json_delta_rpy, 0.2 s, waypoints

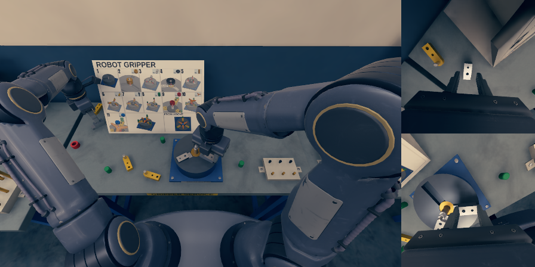R 348 -31 86, 0 0 -100, -51 -86 0, 40. L 553 464 61, 0 0 -100, -75 -66 0, 38. Base. Head 0 54. Camera 46 1 646, 58 0 -81, 0 -100 0

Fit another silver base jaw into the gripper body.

{"right": {"position": {"x": 0.1, "y": -0.1, "z": -7.8}, "grip": 0.28}, "left": {"position": {"x": -0.1, "y": -0.3, "z": 0.2}}}
